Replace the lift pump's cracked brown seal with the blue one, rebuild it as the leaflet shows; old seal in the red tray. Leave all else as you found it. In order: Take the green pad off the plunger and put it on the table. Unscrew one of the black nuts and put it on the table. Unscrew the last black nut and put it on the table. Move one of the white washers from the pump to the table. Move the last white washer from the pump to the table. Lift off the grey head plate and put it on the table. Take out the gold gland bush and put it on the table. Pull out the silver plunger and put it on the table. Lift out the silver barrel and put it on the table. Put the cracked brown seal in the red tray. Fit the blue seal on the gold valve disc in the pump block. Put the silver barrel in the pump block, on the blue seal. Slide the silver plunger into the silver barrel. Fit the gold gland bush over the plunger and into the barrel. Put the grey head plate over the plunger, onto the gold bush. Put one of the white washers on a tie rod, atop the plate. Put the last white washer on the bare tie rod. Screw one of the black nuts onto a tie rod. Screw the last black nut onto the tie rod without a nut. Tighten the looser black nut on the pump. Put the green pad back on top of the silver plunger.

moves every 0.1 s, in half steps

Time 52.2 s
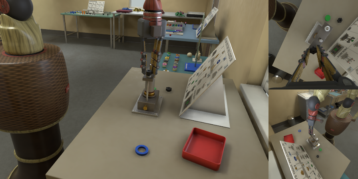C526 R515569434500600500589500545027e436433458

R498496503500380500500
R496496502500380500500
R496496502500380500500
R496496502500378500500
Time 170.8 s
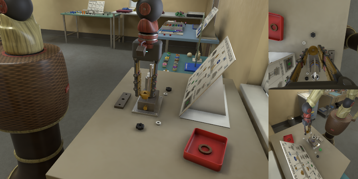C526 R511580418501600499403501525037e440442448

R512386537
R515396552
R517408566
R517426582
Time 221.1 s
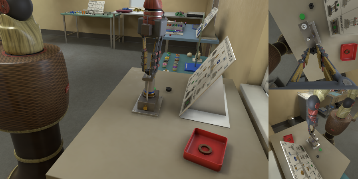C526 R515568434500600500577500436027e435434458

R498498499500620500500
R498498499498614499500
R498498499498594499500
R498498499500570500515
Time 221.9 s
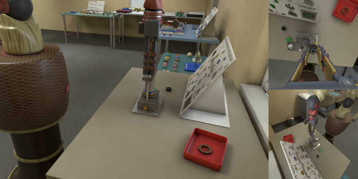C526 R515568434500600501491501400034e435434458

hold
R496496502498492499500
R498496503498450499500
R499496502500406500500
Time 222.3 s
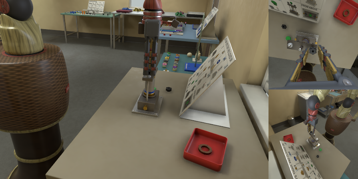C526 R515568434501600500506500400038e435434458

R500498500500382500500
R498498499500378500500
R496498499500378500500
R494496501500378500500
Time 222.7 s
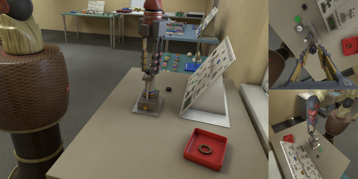C526 R515568433500600500580500440038e435434458

R497496500500376500500
R499496502500376500500
R499496502500378500500
R499496502500378500500
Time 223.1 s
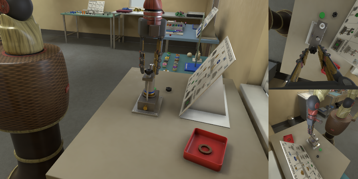C526 R515568434500600500597500525038e435434458

R499496502500378500500
R497498500500378500500
R497498500500378500500
R497498500500376500500
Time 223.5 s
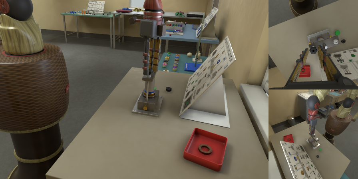C526 R515568434500600500541500591038e435434458

R499496502500376500500
R498496503498378499500
R498496503498378499500
R496496502500378500500
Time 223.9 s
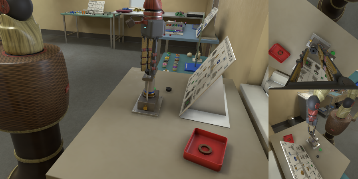C526 R515568434500600500454500589038e435434458

R499496502500378500500
R500498500500378500500
R499498502500376500500
R497496500500380500500
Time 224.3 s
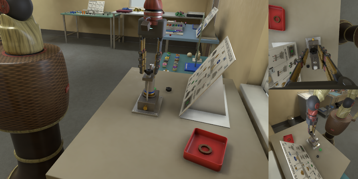C526 R515568434500600500402500520038e435434458

R496494499500394500500
R496496499500412500481
R497496500500448500500
hold
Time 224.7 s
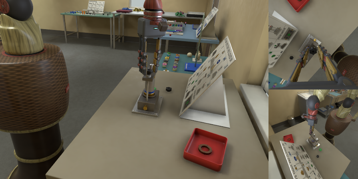C526 R514568434500600500409500459038e435434458

hold
hold
hold
hold
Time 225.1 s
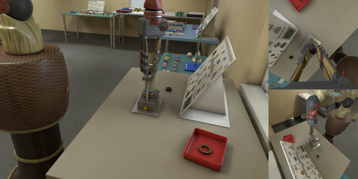C526 R514568434500600500409500458027e435434458

hold
hold
hold
R499498502500508500490
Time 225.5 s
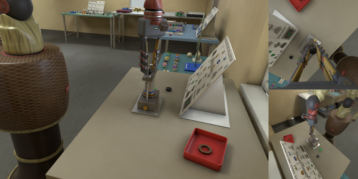C526 R514568434500600500409500458027e435434458

R499498502498548499500
R497498500498594499500
R499498502501618498500
R499498502500622500500
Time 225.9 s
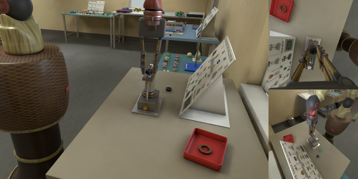C526 R514568434500600500401500513027e435434458

R500498500500622500500
R500498500498624499500
R502498501498624499500
R502498501498622499500
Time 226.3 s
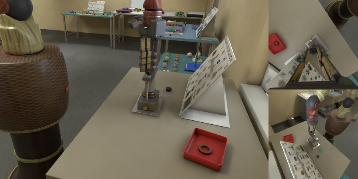C526 R514568434499600500449500586027e435434458

R503498500498622499500
R501498498498624499500
R502498497498624499500
R502498497498622499500
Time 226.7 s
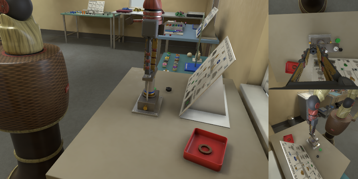C526 R515568435499600500535500594027e435434458

R502498497498622499500
R502498494498622499500
R502498494498624499500
R501498496498624499500
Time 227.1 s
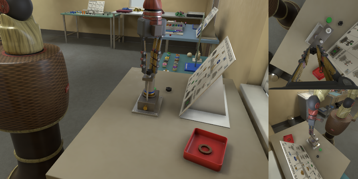C526 R515568434500600501595500531027e435434458

R499498494498622499500
R499498494500622500500
R498498496500622500500
R496498495499622502500
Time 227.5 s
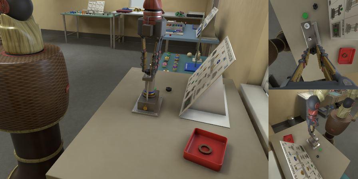C526 R515568434500600501584500446027e435434458

R496498495499624502500
R495498496500622500500
R495498496500608500500
R496498499500586500500
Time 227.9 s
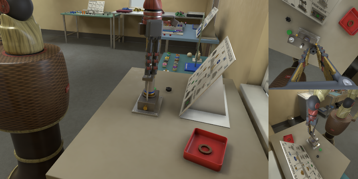C526 R515568434501600500514500401027e435434458

R496498499500550500500
R496498499500520500500
hold
hold
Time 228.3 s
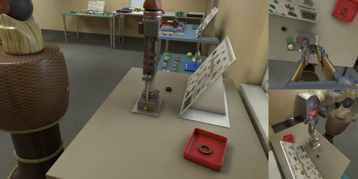C526 R515568434501600500491500400027e435434458

R496498499500498500514
R496498499500498500511
hold
hold
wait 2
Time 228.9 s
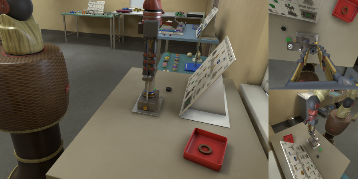C526 R514568434501600500491500400038e435434458

hold
hold
R499496502500492500500
R497496500500450500500
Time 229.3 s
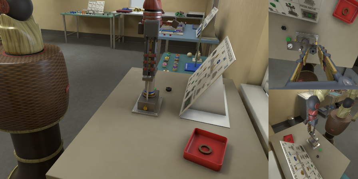C526 R515568434501600500497500400038e435434458

R497496500500404500500
R499496502500382500500
R499496502500378500500
R499496502500378500500
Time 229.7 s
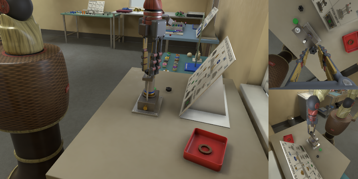C526 R515568433500600501573500432038e435434458

R497498500500378500500
R497496500500378500500
R497496500500376500500
R497496500500376500500
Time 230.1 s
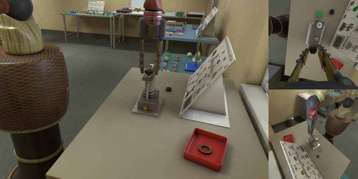C526 R515568434500600500599500515038e435434458

R497498500500378500500
R499498502500378500500
R499498502500378500500
R499498502500378500500
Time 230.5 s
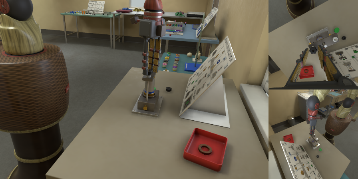C526 R515568434499600500551500586038e435434458

R497498500500378500500
R497496500500376500500
R497496500500376500500
R497496500500378500500
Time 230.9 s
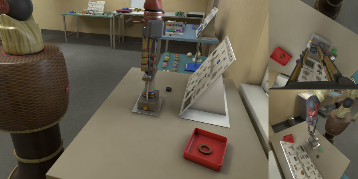C526 R515568434499600500464500593038e435434458

R497496500500378500500
R497496500500378500500
R499496502500378500500
R499498502501378498500
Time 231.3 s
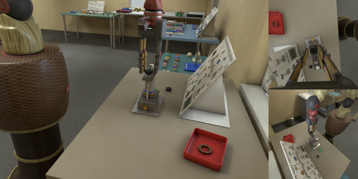C526 R515568434500600500405500531038e435434458

R499498502501380498500
R497498500500392500500
R499496502498412499481
R499496502498448499500
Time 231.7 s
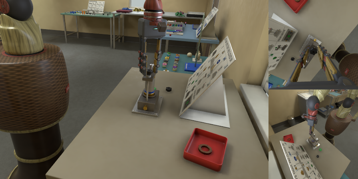C526 R515568434500600500408500461038e435434458

hold
R497496500500498500500
hold
hold
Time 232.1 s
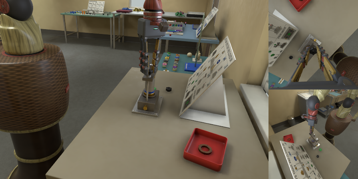C526 R514568434500600500409500458028e435434458

hold
hold
hold
hold
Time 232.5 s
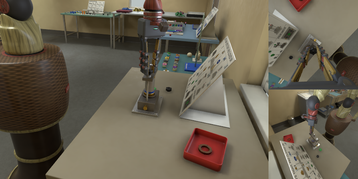C526 R514568434500600500409500458027e435434458

R499496502500508500500
R499496502500550500500
R499496502500594500500
R499496502500618500500
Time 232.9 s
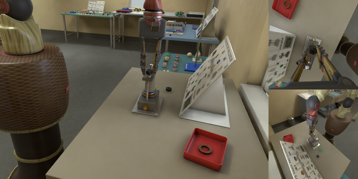C526 R514568434500600500400500501027e435434458

R500496503500624500500
R500496500500624500500
R500496500500624500500
R502496501500624500500
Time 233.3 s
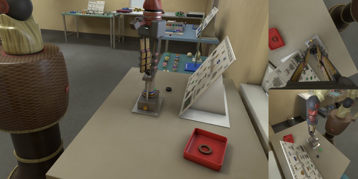C526 R514568434499600500439500579027e435434458

R503496500498624499500
R503496500498624499500
R503494500498624499500
R503494500498624499500
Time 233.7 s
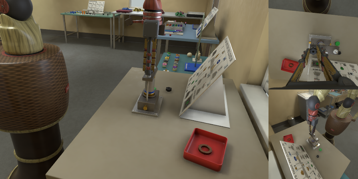C526 R515568435499600500523500597027e435434458

R501494498498624499500
R502494497498626499500
R501494496498626499500
R501494496498624499500
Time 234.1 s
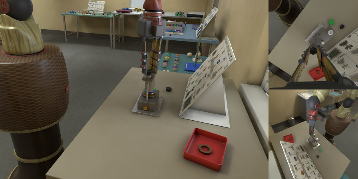C526 R515568435499600501591500542027e435434458

R501496496498624499500
R501496496498624499500
R499496494498624499500
R499496494498624499500
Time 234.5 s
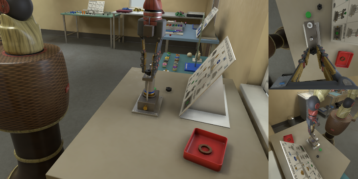C526 R515568434500600501590500456027e435434458

R498496496499624502500
R498496496499624502500
R497496498499622502500
R497496498500608500500
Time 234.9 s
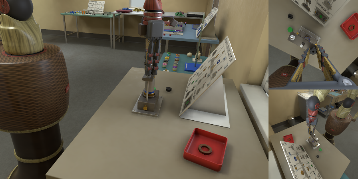C526 R515568434501600501523500403027e435434458

R497496498500588500515
R496496499500552500511
R496496499500520500500
hold
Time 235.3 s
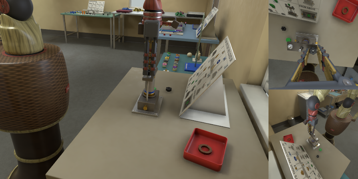C526 R515568434501600500491500400034e435434458

hold
hold
R499498502500492500500
R499496502500450500500
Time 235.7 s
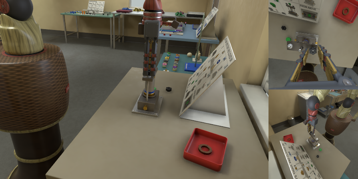C526 R515568434500600500497501400038e435434458

R497496500500406500500
R497496500500382500500
R496496502500378500500
R496496502500376500500
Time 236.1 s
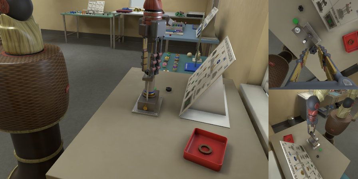C526 R515568434500600501573500431038e435434458

R497496500498376499500
R497498500500378500500
R499498502500378500500
R500498500500378500500
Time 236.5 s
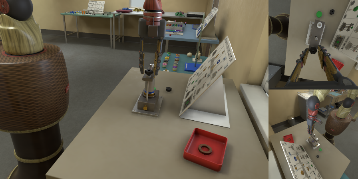C526 R515568434500600500599500514038e435434458

R497496500500378500500
R497496500500378500500
R497496500500376500500
R499496502500376500500
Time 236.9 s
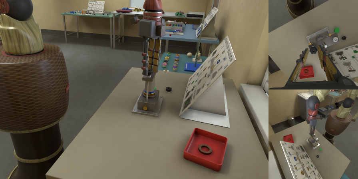C526 R515568434500600500550500586038e435434458

R499498502500378500500
R497498500500378500500
R497498500500378500500
R499498502500378500500
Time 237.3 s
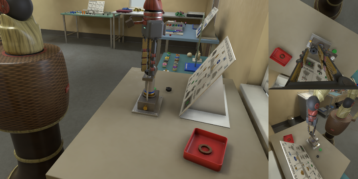C526 R515568434500600500465500594038e435434458

R499498502500378500500
R499498502500376500500
R497496500500376500500
R497496500500378500500
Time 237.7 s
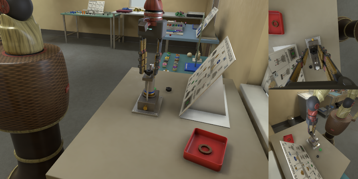C526 R515568434499600500405500530038e436434458

R499496502501380498500
R499496502501392498500
R497496500498412499481
R497498500498450499500
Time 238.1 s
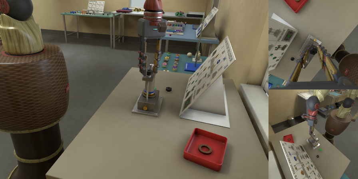C526 R515568434500600500408500460038e435434458

R498498503500482500500
hold
hold
hold
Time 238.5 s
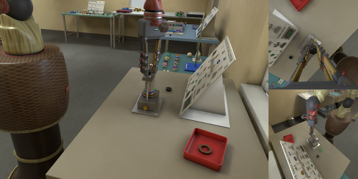C526 R514569434500600500409500458028e435434458

hold
hold
hold
hold
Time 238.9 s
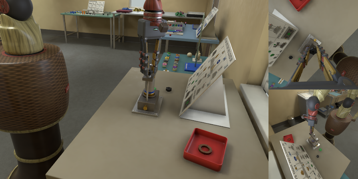C526 R514569434500600500409500458027e436434458

hold
hold
R500496500500550500500
R499494502500600500500
R500494500498622499500
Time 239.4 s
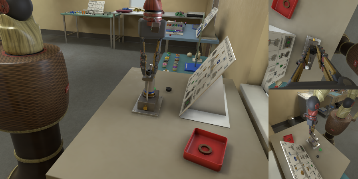C526 R514569434500600500400500502027e436434458

R500494500498624499500
R500494500498624499500
R500494500498624499500
R502494501498624499500
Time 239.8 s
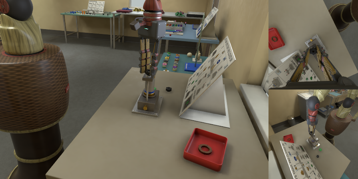C526 R514569434500600500439500579027e435434458

R502494501498624499500
R502494501498624499500
R503494500498626499500
R501494498498626499500
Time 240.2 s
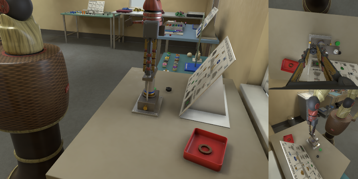C526 R515569435499600500524500597027e435434458

R501494498498624499500
R501494498500624500500
R500494497500624500500
R500494497498624499500
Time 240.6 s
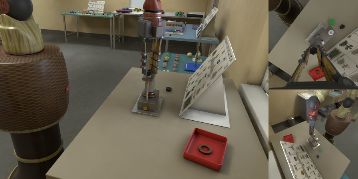C526 R515569434500600501590500543027e435434458

R498494499500624500500
R498494499500624500500
R498494499500624500500
R498494499500624500500
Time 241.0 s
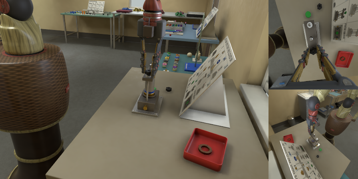C526 R515569434500600501590500455027e435434458

R497494500500624500500
R497494500500624500500
R497494500500620500500
R497494500500606500500
